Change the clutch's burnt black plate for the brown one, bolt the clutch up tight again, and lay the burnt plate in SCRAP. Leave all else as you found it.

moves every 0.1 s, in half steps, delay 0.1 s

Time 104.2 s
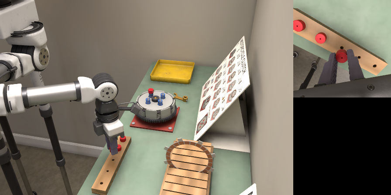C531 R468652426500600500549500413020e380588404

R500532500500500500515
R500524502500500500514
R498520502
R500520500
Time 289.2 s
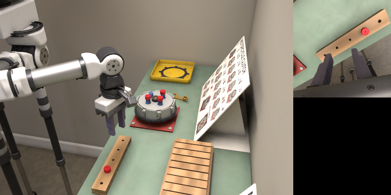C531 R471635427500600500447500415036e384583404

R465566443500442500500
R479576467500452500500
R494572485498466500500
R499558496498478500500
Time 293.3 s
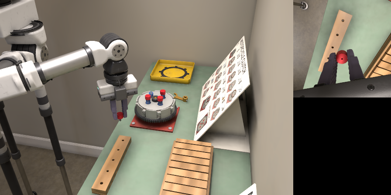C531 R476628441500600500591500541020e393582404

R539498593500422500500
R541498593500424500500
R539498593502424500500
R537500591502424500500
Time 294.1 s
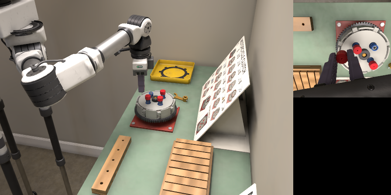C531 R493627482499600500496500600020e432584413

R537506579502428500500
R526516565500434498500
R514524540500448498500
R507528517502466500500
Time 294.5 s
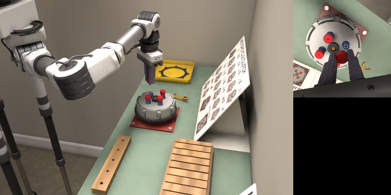C531 R500629498500600499446500584020e449586423

R503518504502484500500
R500506500500494500500
hold
hold
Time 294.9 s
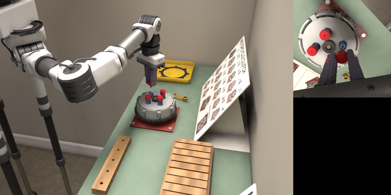C531 R500632499500600500437500577020e451588424

R498514502
R497528505
R499530504
R498526502
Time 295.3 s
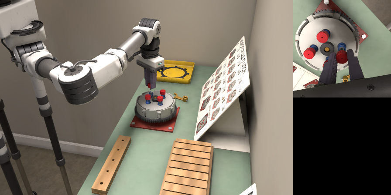C531 R500636499500600500437500578020e451590424

R498520500
R500518500
R500512500
hold
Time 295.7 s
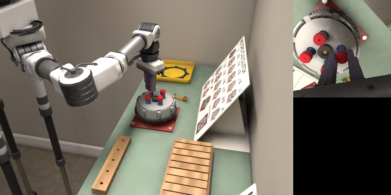C531 R500639500500600500437500578020e451592424

hold
R500492498
R502470498
R500458500
R498460502
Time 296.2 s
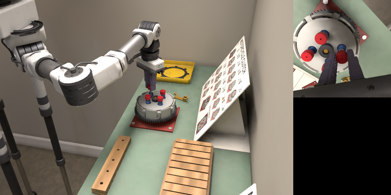C531 R500638499500600500437500578020e451590424

hold
R500500500
hold
hold
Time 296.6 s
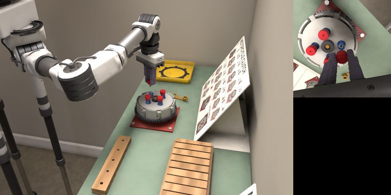C531 R500632500500600500437500578020e451588425

hold
R500516500
R502532498
R502532498
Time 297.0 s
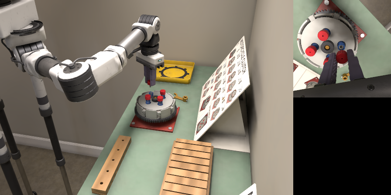C531 R499633500500600500437500578020e451588425

R500526500
R500522500
R502520498
R500514498
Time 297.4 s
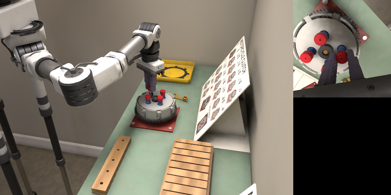C531 R500639499500600500437500578020e451591424

hold
hold
R500502500500550500500
R500502500500600500500
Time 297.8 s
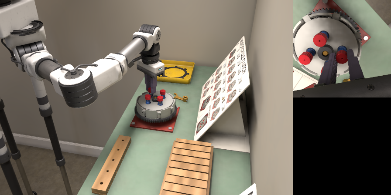C531 R500641499500600500437500577020e451592424

R500502500500618500500
R498502502500618500500e500496500
R498502502500618500500
R500502502500618500500
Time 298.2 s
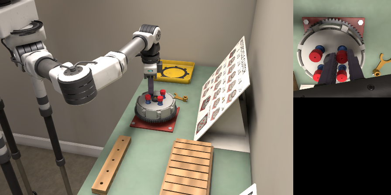C531 R500641499500600500513500599020e451590424

R500504502500618500500
R500504502500618500500
R500504502500618500500
R500504502500618500500
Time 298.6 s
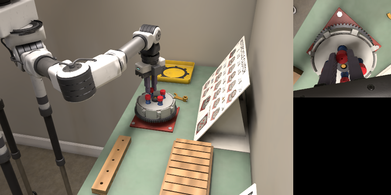C531 R500641499500600500585500552020e450587424

R500504502500618500500
R500504502500618500500e500492502
R501504504500618500500
R501504504500620500500
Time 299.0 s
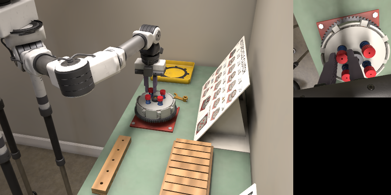C531 R500641499500600500594500467020e450584424

R503504504500620500500
R502504502500618500500
R502502502500618500500
R502502502498618500500
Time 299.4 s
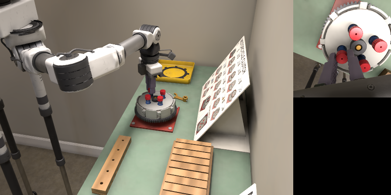C531 R500641499500600500533500406020e449580424

R502502502500618500500
R502504502500618500500e499482504
R502504502498618500500
R502504502500618500500
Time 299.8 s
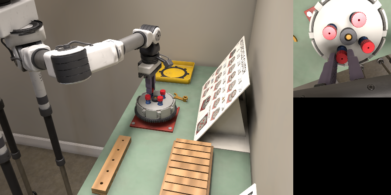C531 R500641499500600500447500415020e449575425

R502502502500618500500
R502502500498612500515
R500502500500582500514e499484506
R500502500500548500500
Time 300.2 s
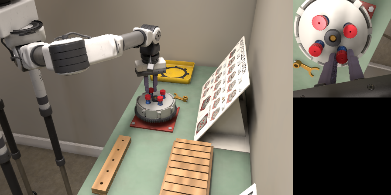C531 R500641499500600500401500486020e448569427

R500502500500522500500
R500502500500498500500
R500502500500450500500
R498502500500406500500
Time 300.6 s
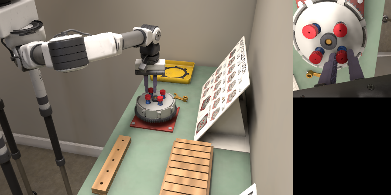C531 R500641499500600500400500507020e448568427

R498500500500386500500
R500500500500382500500
R502500502500382500500e505532493
R502500502500382500500
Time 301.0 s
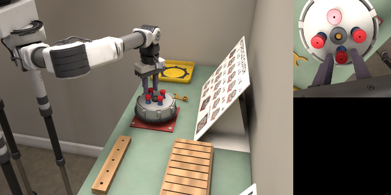C531 R500641499500600500425500434034e448573425

R500502502500382500500
R500500502500382500500
R500500500500382500500
R500500500500382500500
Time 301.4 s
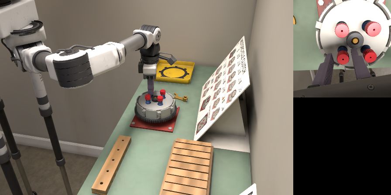C531 R500641499500600500504500400034e449579425

R500500500500382500500
R500500500500382500500
R500500500500382500500
R500500500500382500500e501526496
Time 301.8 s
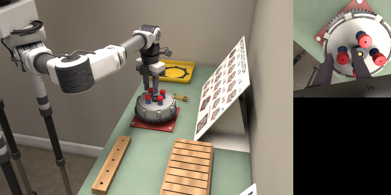C531 R500641499500600500581500441034e450583424

R502500498500382500500
R502502498500382500500
R500502498500382502500
R500502500500382502500
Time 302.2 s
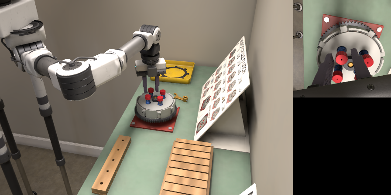C531 R500641499500600500597500526034e450587424

R500500500500382500500
R498500500500382500500
R498500500500382500500
R500500500500382500500
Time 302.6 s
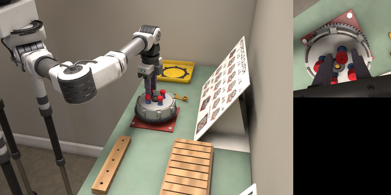C531 R500642499500600500540500592034e450589424

R500500500500382500500e502514502
R500500502500388500466
R500500502500418500500
R500500500500454500500
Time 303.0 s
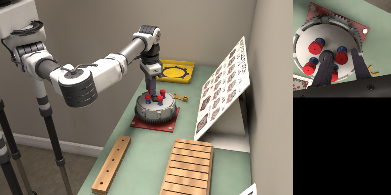C531 R500642499500600500455500589034e451592424

R500500500500480500500
hold
hold
hold
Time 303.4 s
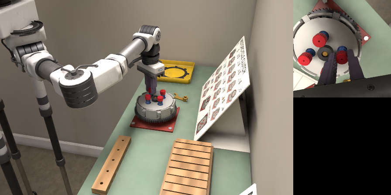C531 R500642499500600500437500578020e451592424

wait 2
R500500502500550500500
R500498502500600500500
R500498502500618500500e500492500
R500498502500618500500
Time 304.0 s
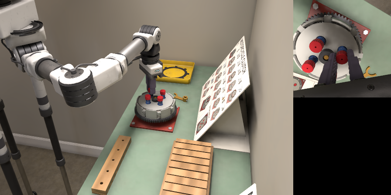C531 R500642499500600500469500595020e451591424

R500498502500618500500
R500498502500620500500
R500498502500620500500
R500498502500620500500e500488502
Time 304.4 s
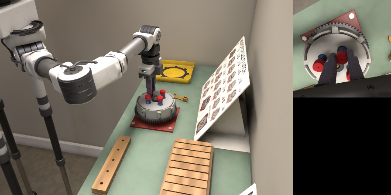C531 R500642499500600500554500584020e450589424

R500498502500620500500
R500498502500620500500
R500498502500620500500
R500498502500620500500e498486500
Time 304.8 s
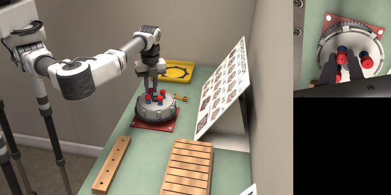C531 R500642499500600500599500511020e450586424

R500498502500620498500
R500498502498620498500
R502498502498620500500
R502498502500620500500
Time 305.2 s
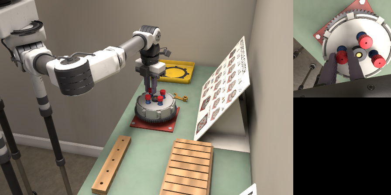C531 R500642499500600500571500429020e449582424

R502498502500618498500e498484502
R502498500500618498500
R502498500500618498500
R502498500500618498500
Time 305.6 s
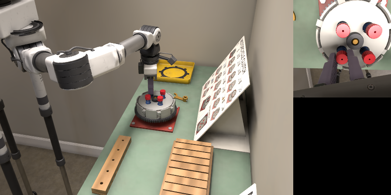C531 R500642499499600500489500401020e449579425

R502498500498618498500
R502498500498618500500
R502498500498618500500e499476506
R500498500498612500514
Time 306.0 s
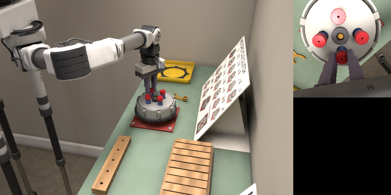C531 R500642499499600500416500446020e448573426

R500498500498582500500
R500498500498548500500
R500498500500522500500
R500500500500498500500
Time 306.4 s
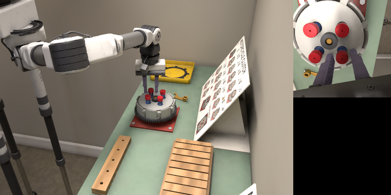C531 R500642499500600500400500503031e448569427

R500500500500452500500
R500500502500406500500
R498500500500386500500
R498500500500382500500
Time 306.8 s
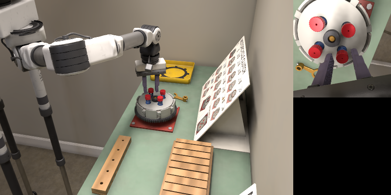C531 R500641499500600500404500473034e448571426

R500498500500382500500e505532495
R502500500500382500500
R502500498500382500500
R500500500500382500500
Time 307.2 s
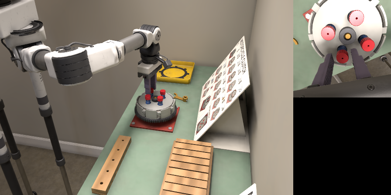C531 R500641499500600500461500408034e449577425

R498500500500382500500
R500500500500382500500
R500500500500382500500
R500500502500382500500
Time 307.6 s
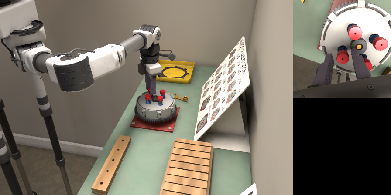C531 R500641499500600500547500412034e449581424

R500502502500382500500
R500502500500382500500
R500500498500382500500e502524498
R502500498500382500500
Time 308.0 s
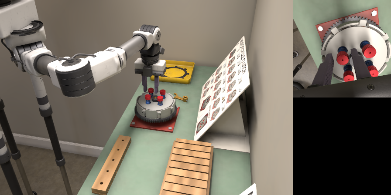C531 R500641499500600500598500482034e450585424

R500502498500382502500
R500502500500382502500
R500500500500382500500
R500500498500382500500
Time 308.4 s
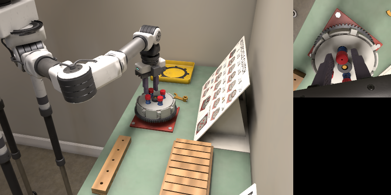C531 R500642499500600500576500565034e450589424

R498500498500384500500
R500500500500384500500
R500500500500382500500
R500500500500388500466e502514502
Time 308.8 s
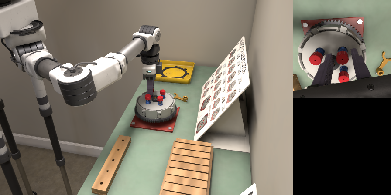C531 R500642499500600500497500600034e450591424

R500500500500418500500
R502500500500452500500
R502500500500478500500
hold
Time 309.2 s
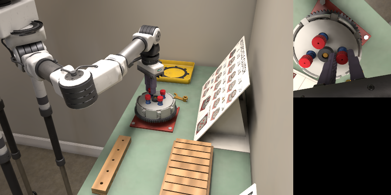C531 R500642499500600500439500579021e451593424

hold
hold
hold
R500500502500550500500
R500500502500600500500
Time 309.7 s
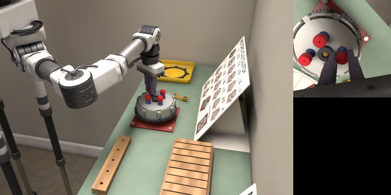C531 R500642499500600500440500580020e451593424

R502498502500618500500
R502498502500620500500e500492500
R502498502500620500500
R502498502500620500500
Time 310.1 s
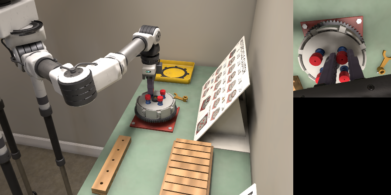C531 R500642499500600500523500597020e450591424

R502498502500620500500
R502498502500620500500
R502498500498620500500e500490500
R502498500498620500500
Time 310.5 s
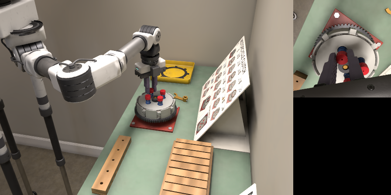C531 R500642499500600500590500543020e450588424

R502498500498620500500
R500498500500620500500
R500498500500620500500
R500498500500618500500
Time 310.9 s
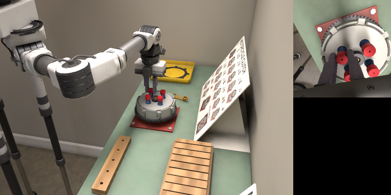C531 R500642499500600500590500456020e450585424

R500498500498618500500
R500498500498618500500e501484504
R500498500498618500500
R500498500498618500500
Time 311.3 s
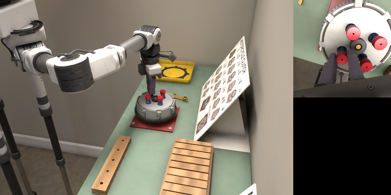C531 R500642499500600500522500402020e449581424

R500498500498618498500
R500498500498618498500
R500498500500618500500
R500498502500618500500e496478503
